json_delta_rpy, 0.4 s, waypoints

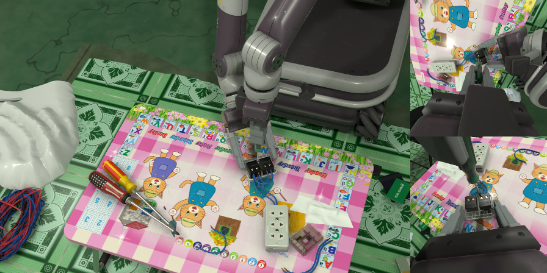R 541 -52 276, 60 47 -65, 61 -79 -1, 67. L 561 -42 393, 6 -3 -100, -100 -4 -6, 19. Camera 1347 201 1429, -56 -26 -78, -34 94 -7

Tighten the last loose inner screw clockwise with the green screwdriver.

{"right": {"position": {"x": -0.1, "y": 0.0, "z": 0.1}, "grip": 0.58}, "left": {"position": {"x": -0.2, "y": -0.5, "z": 0.0}, "rotation": {"roll": -1.8, "pitch": 2.3, "yaw": 50.4}, "grip": 0.00}}
